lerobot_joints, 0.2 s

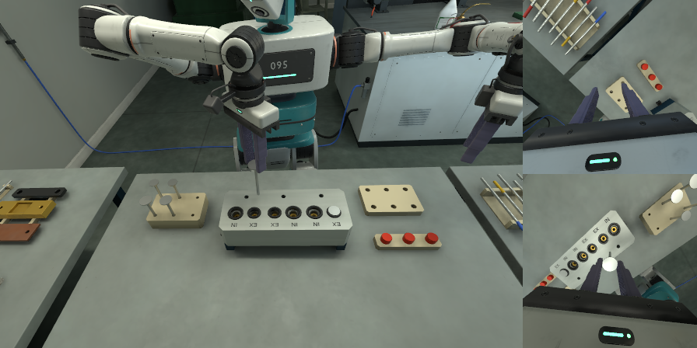R joints 127 27 -107 101 -58 86 -57, 410 -96 259, 0 -1 -100, -82 -57 1, 34. L joints 111 75 -94 96 -83 106 -107, 417 445 228, 0 0 -100, 78 -63 0, 55. Torso joints 341. Base. Camera 858 -93 664, -71 1 -71, 9 99 -7
{"right_j1.pos": 126.7, "right_j2.pos": 27.2, "right_j3.pos": -107.0, "right_j4.pos": 101.2, "right_j5.pos": -58.0, "right_j6.pos": 86.0, "right_j7.pos": -57.1, "right_grip.pos": 27, "left_j1.pos": 111.3, "left_j2.pos": 74.8, "left_j3.pos": -93.6, "left_j4.pos": 96.2, "left_j5.pos": -82.6, "left_j6.pos": 106.3, "left_j7.pos": -106.7, "left_grip.pos": 43, "t1.pos": 340.6, "forward.pos": 0.0, "left.pos": 0.0, "turn_left.pos": 0.0}

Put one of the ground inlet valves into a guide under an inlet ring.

{"right_j1.pos": 124.3, "right_j2.pos": 17.7, "right_j3.pos": -106.3, "right_j4.pos": 91.1, "right_j5.pos": -57.7, "right_j6.pos": 85.4, "right_j7.pos": -57.6, "right_grip.pos": 19, "left_j1.pos": 111.3, "left_j2.pos": 74.8, "left_j3.pos": -93.6, "left_j4.pos": 96.2, "left_j5.pos": -82.5, "left_j6.pos": 106.3, "left_j7.pos": -106.7, "left_grip.pos": 43, "t1.pos": 340.7, "forward.pos": 0.0, "left.pos": 0.0, "turn_left.pos": 0.0}
